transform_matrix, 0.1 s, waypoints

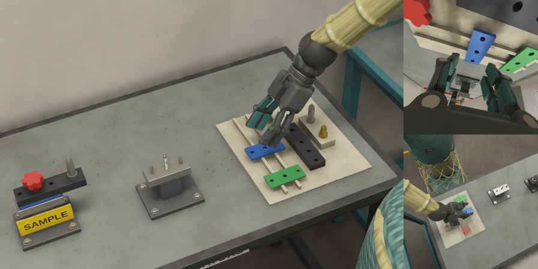R 653 119 929, -9 57 -81, -99 -15 0, 55. Camera -453 502 1996, 72 -15 -68, -25 -97 -5
matrix: 0.119 -0.989 -0.088 0.653 -0.806 -0.148 0.573 0.119 -0.580 0.003 -0.815 0.929; gripper: 0.055

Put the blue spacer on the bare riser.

matrix: 0.122 -0.989 -0.086 0.648 -0.807 -0.150 0.572 0.125 -0.578 0.000 -0.816 0.897; gripper: 0.053
